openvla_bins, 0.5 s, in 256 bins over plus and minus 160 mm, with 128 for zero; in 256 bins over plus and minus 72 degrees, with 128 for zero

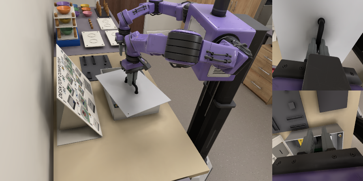R -76 -228 1211, -8 78 63, 95 -14 29, 24. L -22 -42 980, -8 78 62, 85 -27 45, 11. Base. Camera 740, 8 -78 -62

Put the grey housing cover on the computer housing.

128 128 128 128 128 128 64 118 107 171 126 140 138 0 128 128 128
